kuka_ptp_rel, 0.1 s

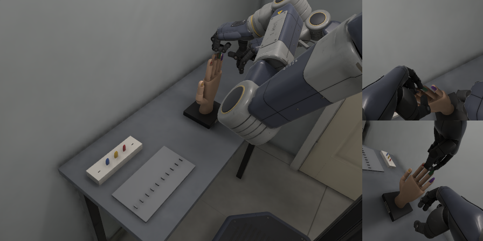R joints 11 -17 10 109 50 -64 -67, 386 -186 167, 24 14 -96, 78 56 28, 30, tips 15 24 124, 24 69 125, 6 69 125, -10 40 66, -21 39 59. L joints -11 34 -61 89 -13 -93 76, 443 -97 240, 14 -5 -99, -99 -11 -13, 7, tips 18 -31 106, 18 -62 106, 7 -44 74, -10 -40 66, -22 -39 60. Torso joints 745. Base. Camera 153 576 650, 38 -61 -69, -80 -59 9

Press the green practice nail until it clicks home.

R: GRIP(30.3)
L: PTP_REL {A1 -0.12, A2 0.33, A3 0.29, A4 0.54, A5 0.23, A6 -0.70, A7 -0.35}
L: GRIP(7.4)
